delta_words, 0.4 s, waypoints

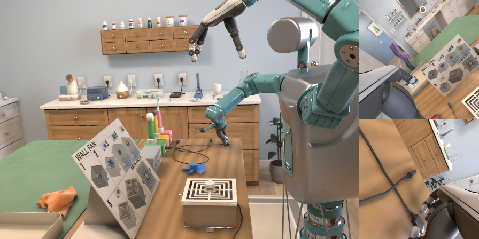R 208 578 1702, 34 94 -4, 11 0 99, 19, tips 17 23 106, 17 71 108, 7 43 74. L 93 64 884, 0 100 0, 99 0 -14, 96, tips 15 12 123, 21 -106 124, 4 -106 125. Base. Camera 580, -1 25 97, 100 5 0

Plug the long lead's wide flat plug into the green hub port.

R left 1 down 6 away 1 close 1t500500500i500500500m500500500 B500500500
